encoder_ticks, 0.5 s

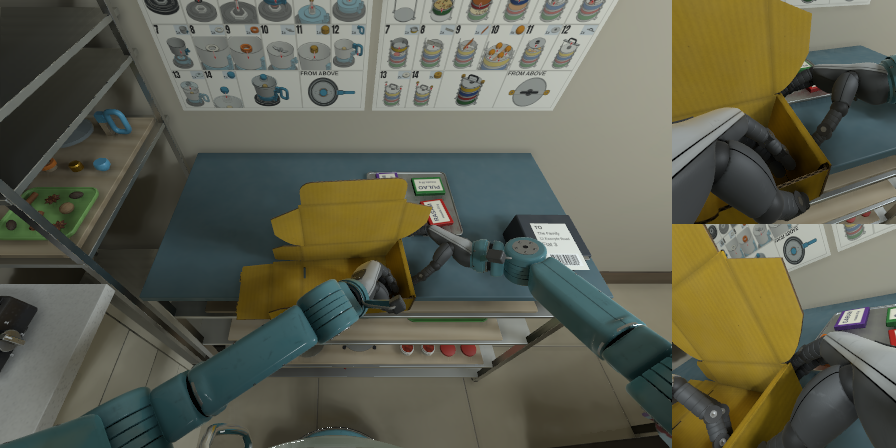R joints 28 32 -40 62 124 -48 -26, 473 -142 46, -25 86 -44, 96 27 0, 87, tips 12 -6 123, 21 96 126, 4 96 125. L joints 20 6 -57 94 0 -55 80, 390 -113 40, -5 -61 -79, -99 -5 10, 26, tips 14 -23 124, 20 -63 124, 4 -66 125. Torso joints 392. Base. Head 0 52. Camera 117 0 621, 62 0 -79, 0 -100 0
2367,2415,1597,2752,3455,1499,1747,87,12,-6,123,21,96,126,4,96,125,2272,2112,1395,3121,2045,1425,2958,26,14,-23,124,20,-63,124,4,-66,125,392,0,0,2048,2048,2640

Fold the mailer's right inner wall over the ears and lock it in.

2378,2399,1600,2709,3458,1468,1721,83,17,-1,125,21,96,126,4,97,126,2265,2105,1390,3112,1993,1401,2961,45,15,-18,125,21,-79,125,4,-76,125,392,0,0,2048,2050,2640
